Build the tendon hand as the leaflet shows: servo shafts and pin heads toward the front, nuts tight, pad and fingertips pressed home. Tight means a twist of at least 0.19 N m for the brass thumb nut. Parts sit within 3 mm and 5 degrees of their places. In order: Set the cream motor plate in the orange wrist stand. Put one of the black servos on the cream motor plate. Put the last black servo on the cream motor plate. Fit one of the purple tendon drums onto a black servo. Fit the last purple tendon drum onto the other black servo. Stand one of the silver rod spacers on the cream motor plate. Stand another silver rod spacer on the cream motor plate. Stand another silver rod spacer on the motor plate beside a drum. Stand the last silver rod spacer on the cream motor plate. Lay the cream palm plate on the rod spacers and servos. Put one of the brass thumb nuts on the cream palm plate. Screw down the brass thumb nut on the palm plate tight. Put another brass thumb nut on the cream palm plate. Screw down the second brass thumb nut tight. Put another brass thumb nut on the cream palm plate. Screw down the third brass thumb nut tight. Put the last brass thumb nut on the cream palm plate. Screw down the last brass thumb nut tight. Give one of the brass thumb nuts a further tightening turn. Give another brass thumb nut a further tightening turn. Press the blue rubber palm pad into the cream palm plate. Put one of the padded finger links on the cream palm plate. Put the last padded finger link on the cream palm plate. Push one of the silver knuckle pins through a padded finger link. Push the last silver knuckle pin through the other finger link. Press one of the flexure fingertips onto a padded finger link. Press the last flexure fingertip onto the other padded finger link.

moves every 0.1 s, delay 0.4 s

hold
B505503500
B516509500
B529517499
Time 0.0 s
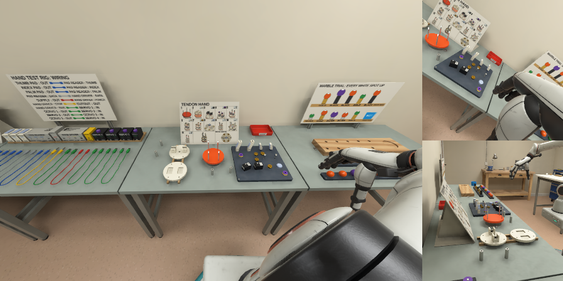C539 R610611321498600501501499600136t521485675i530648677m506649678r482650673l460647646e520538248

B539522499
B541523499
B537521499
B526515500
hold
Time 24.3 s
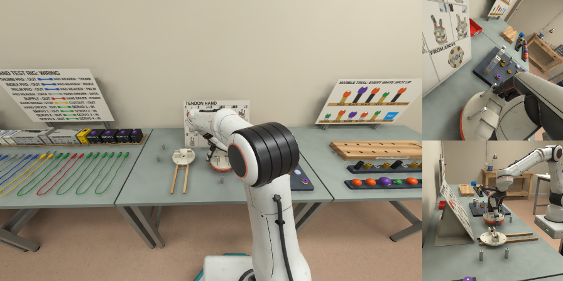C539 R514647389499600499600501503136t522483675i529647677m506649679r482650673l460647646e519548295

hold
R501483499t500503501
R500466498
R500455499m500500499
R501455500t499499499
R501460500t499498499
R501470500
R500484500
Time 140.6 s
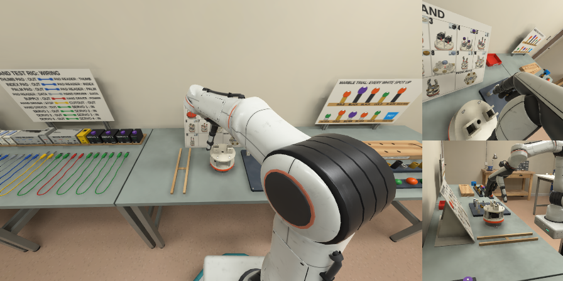C539 R512616388500600502586499551136t521485675i530648677m505649678r482650672l460647646e528539273

Ri493500499m503426445r503414449l509419487
Rm503456440r504435426l510419446
R501499499m502484464r503472444l506455435
Rl501492456
Rm500498492r500500496l500502484
Rm500500494r500500497
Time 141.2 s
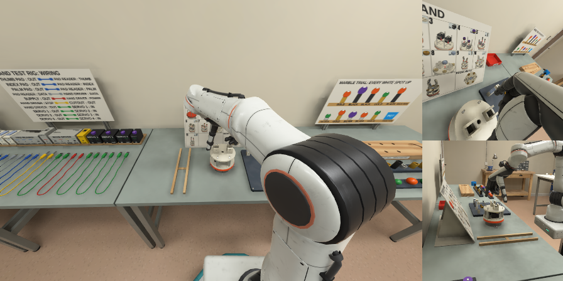C539 R512616388500600502586499551103t521484675i523648676m507569634r484568639l466579645e528539273

Rr500500497l501500498
Rr500500497
Rr500500497
R503499499t500507501i500490502r500501497
R515496498500504501500t500513501i500484502
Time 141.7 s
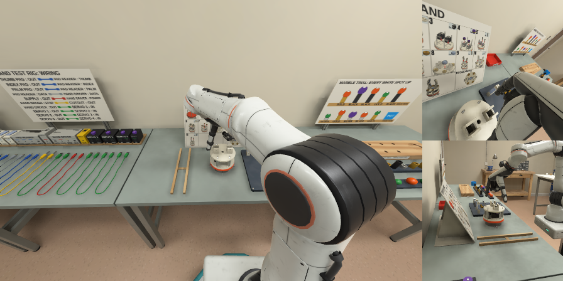C539 R512616388500600502586499551099t521485675i521648676m508562606r486556598l470555586e528539273

R530494497500509501500t500515501i500483502
R543498497500512500500t500513500i500487500
R549504496500513500500t500512500i500488500
R551506495500514500500t500513500i500489500
R552505495500514499500t500513500i500488500
R552505495500514499500t500511500i500488500
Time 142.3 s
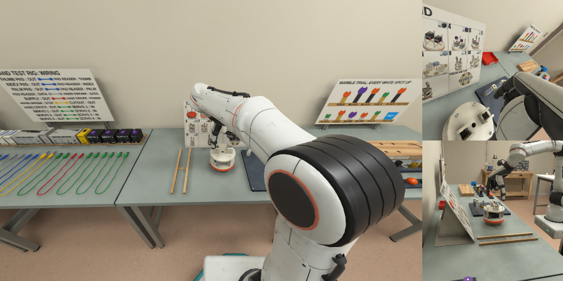C539 R521614387499600503590500544076t522499677i521631678m508562606r486556595l470555585e530538272

R552506494499514499500t500510500i500488500
R553508494499515499500t500510500i500488500
R553512495500515498500t500509500i500488500
R550518497500514498500t500509500i500488500
R546525499500514499500t500510500i500495500
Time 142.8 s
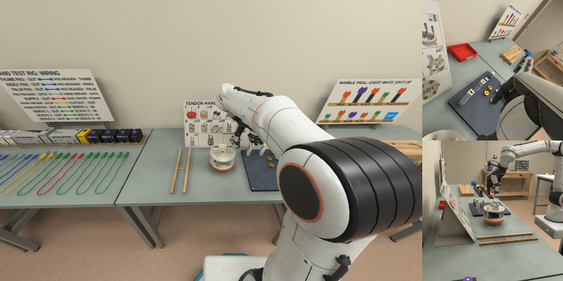C539 R545617385499600503598501522050t522517677i522613678m508562606r486557595l470555585e533538272

R539533499500514499500t500510500i500495500
R529538498500513498500t500506499i500491498m500500499r500501498l500501498
R517538498500512498500t499500500i500497500m500500501r500501499l500501499
R507531498500509499500t500501500i500498500m500500501
R502518499500505499500t501512498i501490498m500500498r500500498l500500498
